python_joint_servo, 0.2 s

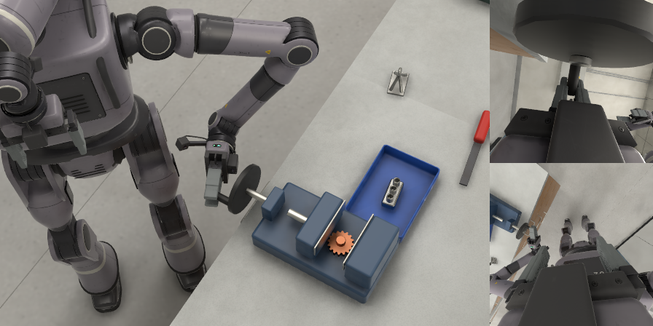R joints 122 -2 -72 71 -63 114 -95, 339 37 445, 0 0 -100, 0 -100 0, 94. L joints 28 76 -112 121 -99 -80 -128, 294 284 82, 94 -32 10, -8 8 99, 18. Torso joints 436. Camera 1112 306 1507, -53 4 -85, 21 97 -9
right.servo_j([2.129, -0.042, -1.249, 1.245, -1.091, 1.985, -1.660])
right.gripper.move(0.094)
left.servo_j([0.492, 1.326, -1.946, 2.109, -1.727, -1.393, -2.236])
left.gripper.move(0.018)
torso.move(0.436)

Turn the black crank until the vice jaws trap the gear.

right.servo_j([2.129, -0.040, -1.249, 1.250, -1.091, 1.984, -1.656])
left.servo_j([0.486, 1.444, -1.953, 2.206, -1.775, -1.381, -2.222])
left.gripper.move(0.015)
